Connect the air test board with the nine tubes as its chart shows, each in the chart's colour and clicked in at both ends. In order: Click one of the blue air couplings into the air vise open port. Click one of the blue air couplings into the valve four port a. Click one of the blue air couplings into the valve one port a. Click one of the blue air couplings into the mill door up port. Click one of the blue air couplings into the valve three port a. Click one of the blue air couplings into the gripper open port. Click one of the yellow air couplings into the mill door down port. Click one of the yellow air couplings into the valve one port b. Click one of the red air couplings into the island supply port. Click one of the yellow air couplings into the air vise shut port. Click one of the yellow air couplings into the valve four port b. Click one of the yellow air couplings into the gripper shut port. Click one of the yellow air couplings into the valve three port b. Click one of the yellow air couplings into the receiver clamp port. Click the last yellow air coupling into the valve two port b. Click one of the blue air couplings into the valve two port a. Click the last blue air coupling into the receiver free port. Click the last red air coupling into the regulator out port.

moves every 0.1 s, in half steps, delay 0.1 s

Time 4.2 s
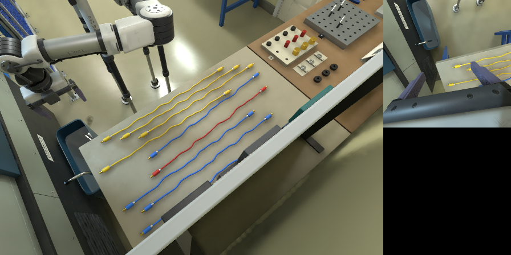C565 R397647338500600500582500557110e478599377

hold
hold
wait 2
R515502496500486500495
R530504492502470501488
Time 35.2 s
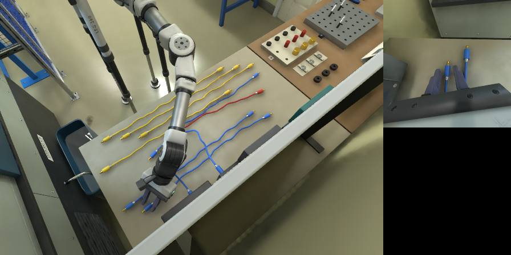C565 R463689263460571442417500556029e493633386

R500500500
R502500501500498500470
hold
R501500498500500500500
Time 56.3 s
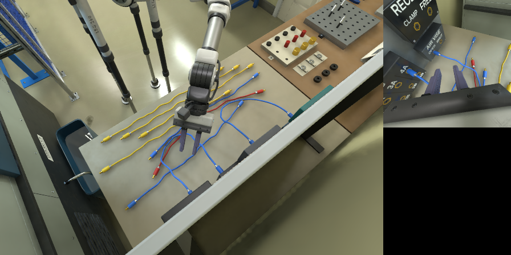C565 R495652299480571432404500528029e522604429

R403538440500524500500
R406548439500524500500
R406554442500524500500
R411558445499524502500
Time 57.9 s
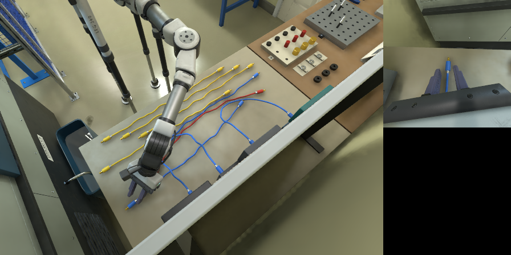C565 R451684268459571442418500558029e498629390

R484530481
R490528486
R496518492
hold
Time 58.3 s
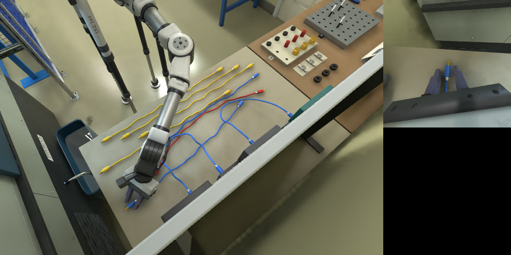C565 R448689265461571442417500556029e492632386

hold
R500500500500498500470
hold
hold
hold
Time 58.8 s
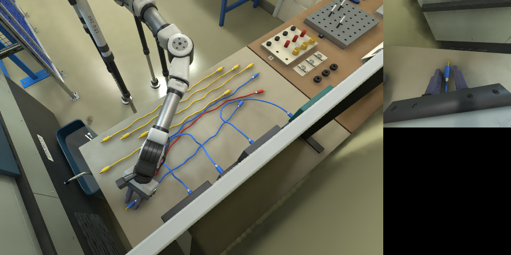C565 R448690265461571441416500555021e492632386

hold
hold
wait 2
R501482516
R505462535
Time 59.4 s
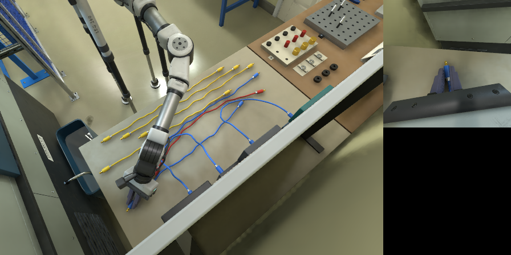C565 R448690265461571441416500555013e492632386

R509438560
R511430578
R514434592500498500500
R517446602500496500500
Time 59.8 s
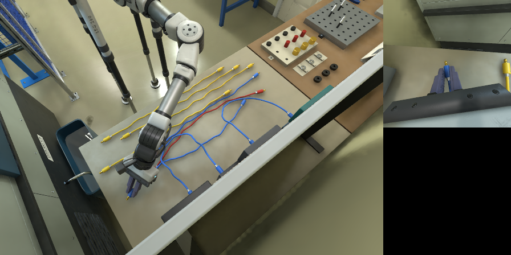C565 R450679275462571441416500555013e503623394

R517462609502494501500
R517474612502492501500
R518484615502492501500
R519488616502492501500
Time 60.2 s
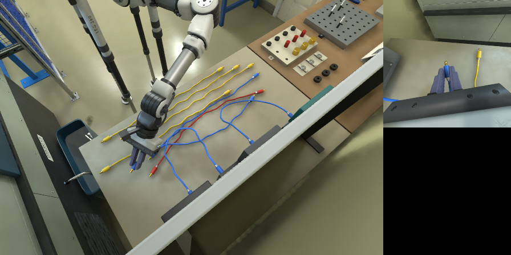C565 R453670297464571439414500551013e515610411

R518488617502490501500e533456599
R518486617500490500500
R522482615501488498500
R531476607502484501500
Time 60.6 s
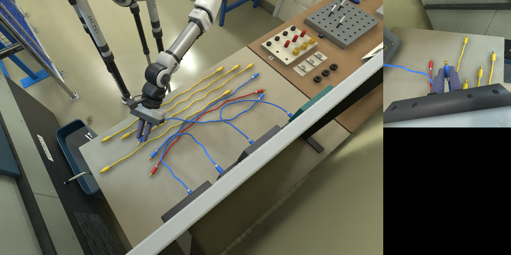C565 R457667321468570436410500544013e522601431

R554472569502474501500
R578468528500464500500
R592470484500460500500e499488526
R594470456500458500500e498490496
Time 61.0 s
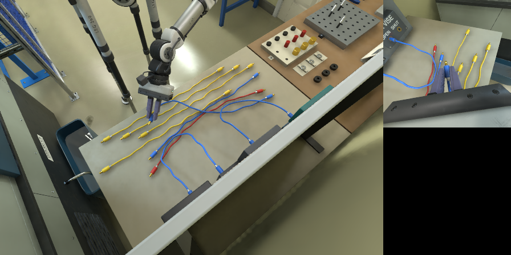C565 R467662336480571432404500528013e525598450

R593470443501458498500e497490476
R594468446501458498500e497492473
R594468449498458499500e495490469
R597466448498458499500e492488465
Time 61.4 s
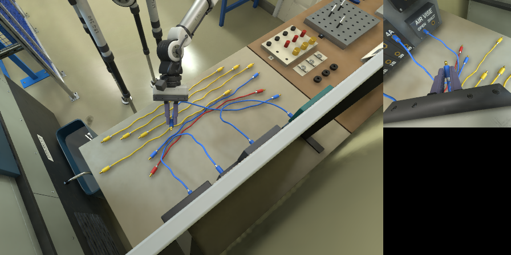C565 R487656326500571430400500499013e524596447

R598466447498458499500e491488460
R599468445500458500500e489488453
R600468448500458500500
R596476450501460498500
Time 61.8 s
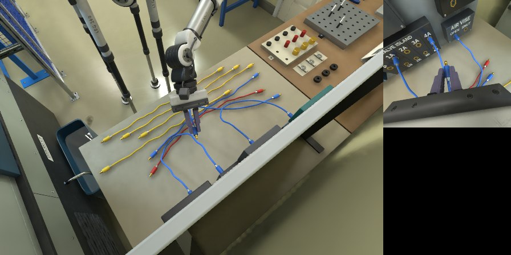C565 R507649315521571433405500470013e523594440

R583508451500462497500
R566544451498466499500
R545560460500476500500
R529550472500486500500
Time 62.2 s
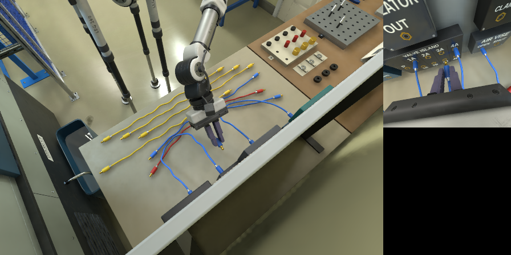C565 R524650305538571441416500446013e520596427

R519528479
R515512481
R509504487
hold
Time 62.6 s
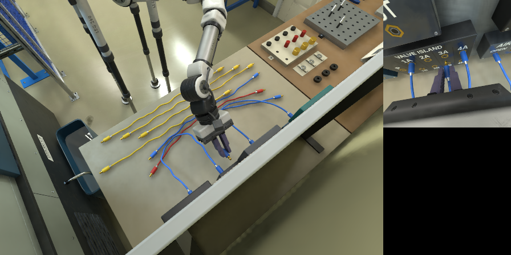C565 R529657300542571443420500441013e519601421

hold
R500498500500498500500
hold
R500500500
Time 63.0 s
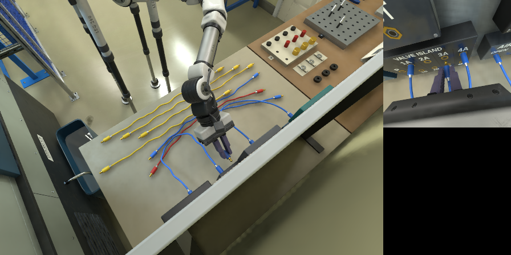C565 R529657299542571443420500440013e519602421

hold
R504502498
R506502495
R507504493
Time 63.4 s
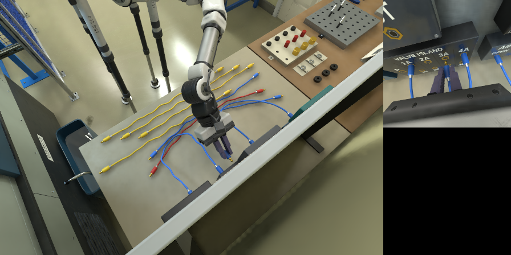C565 R530657299542571444420500440013e518602420

R506502492
R507502493
R507500493
R507500493
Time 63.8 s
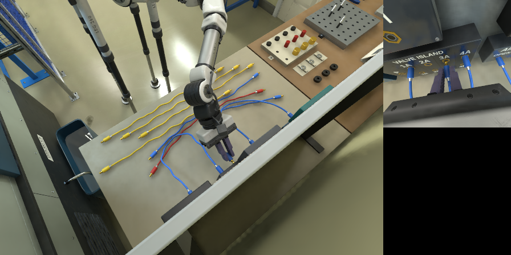C565 R531658297542571444420500440013e518603419

R506500492
R507500490
R508500491
R510500490
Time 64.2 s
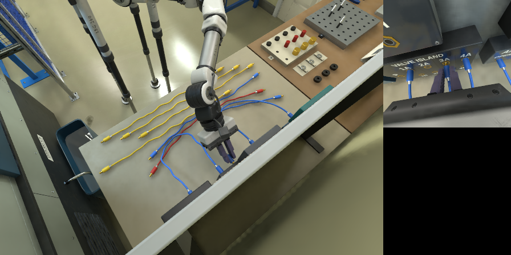C565 R532658296542571444420500440013e518603418

R510500490
R511500491
R512500489
R515500486
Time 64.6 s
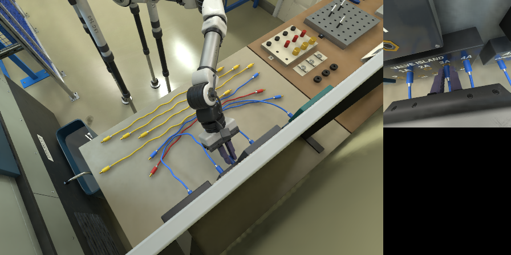C565 R533658295541572444420500440013e517604417

R514500483
hold
hold
R510500492
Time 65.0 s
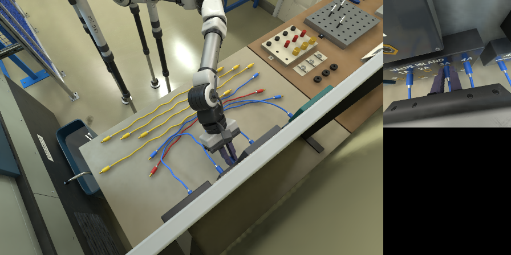C565 R533658294541572444420500440013e517604416

R508500496
R504500498
R503500500
hold
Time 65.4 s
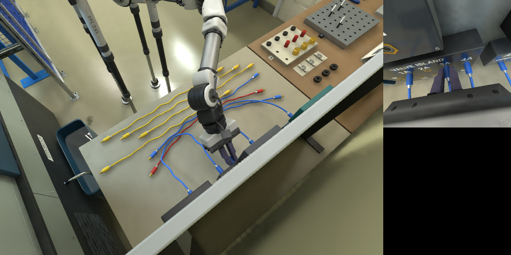C565 R533658294542571444420500440013e517604416

hold
R502498501
R500498503
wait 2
R500498500
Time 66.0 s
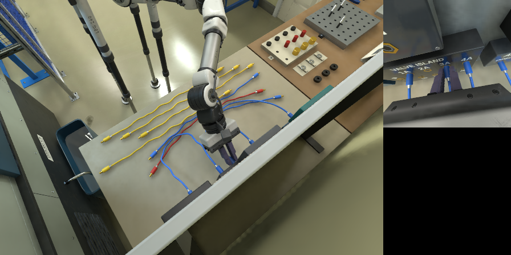C565 R533658294542571443420500440013e517604416

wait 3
R499498502500500500515
R499498502500500500510
hold
hold
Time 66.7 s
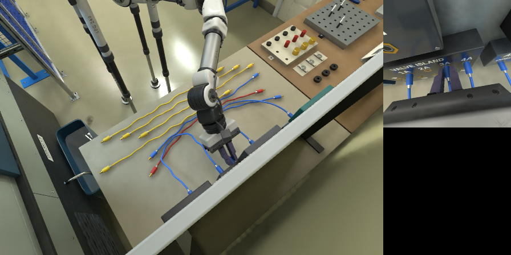C565 R533658294542571444420500440021e517604416

R500500500
hold
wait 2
R491486516
R482470533501496498506
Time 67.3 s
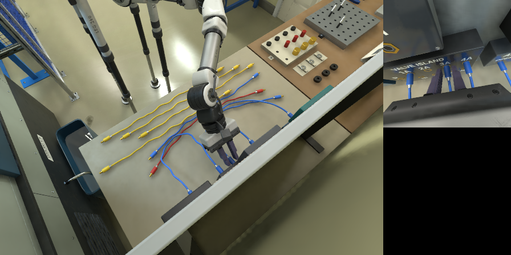C565 R533658294542571444420500440023e517604416

R466458556500490497500
R456464574500484500500
R477482589500476500500
R510500597500470500500
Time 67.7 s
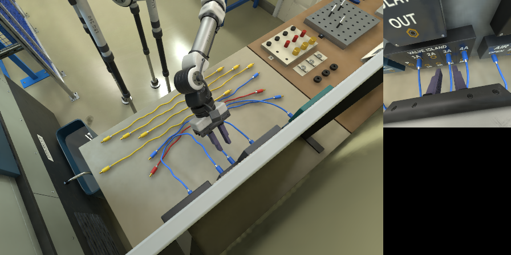C565 R526650307547571447425500434029e519597424

R551512599500468500500
R575516596502468501500e514490564
R585518591502470501500e512494560
R585516588502470501500e510498558
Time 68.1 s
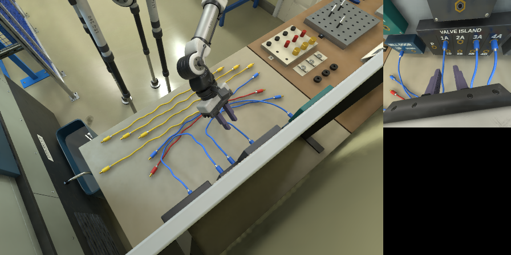C565 R537652326557571458441500419029e522594436

R582516589500470500500e509502557
R584516590500470500500e507502556
R582516592500470500500e506504555
R584520590500470500500e505508549
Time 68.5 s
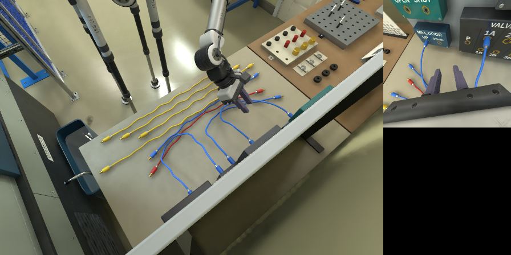C565 R554655345565571471459500409029e524594448

R581530586500470500500e504512544
R579538582501470498500
R573550578501470498500
R567560576500472500500
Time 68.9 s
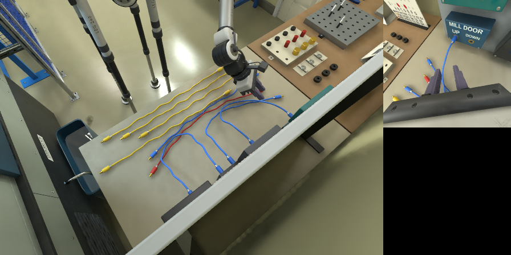C565 R570662362570570485479500402029e525597457

R562570565500476500500
R557572552500480500500
R541562529
R528548512500496500500
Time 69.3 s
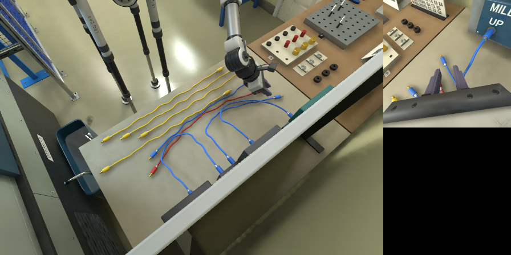C565 R583676374571571497495500400029e526605461

R512526504
hold
hold
R500500500
R504500501
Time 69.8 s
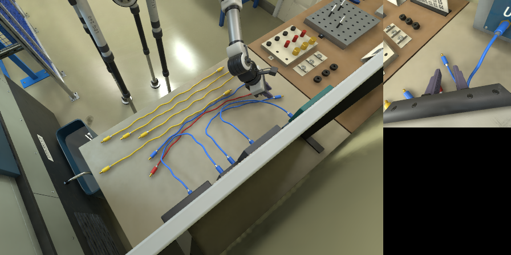C565 R585681375571571497496500400029e527609460

R520506502
R541514504
R551524507
R550528505500502500500
